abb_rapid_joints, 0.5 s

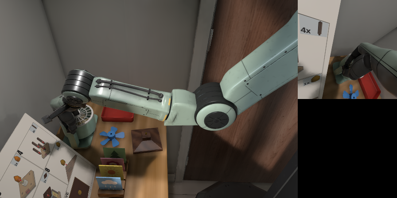R joints 2 31 74 -25 -76 42, 762 -90 863, 0 0 -100, 72 -69 0, 7, tips 19 37 149, 21 74 150, 8 53 87, -13 49 78. Torso joints 661. Base. Camera 468 411 1426, 3 -76 -65, -100 -4 0
MoveAbsJ [1.8,30.6,73.7,-24.5,-76.2,42.0], vmax, fine, tool0;
g_MoveTo 7.3;
Set_thumb [19.5,37.2,148.7];
Set_index [21.3,74.4,150.4];
Set_middle [8.0,52.8,87.3];
Set_ring [-13.3,48.5,77.6];
Set_torso [660.8];
Set_base [0.0,0.0,0.0];

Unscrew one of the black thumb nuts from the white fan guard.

MoveAbsJ [3.3,29.4,75.8,-19.6,-73.5,32.4], vmax, fine, tool0;
g_MoveTo 0.0;
Set_thumb [20.4,45.1,147.0];
Set_index [22.1,66.7,148.5];
Set_middle [8.1,52.9,79.5];
Set_ring [-13.3,49.5,71.0];
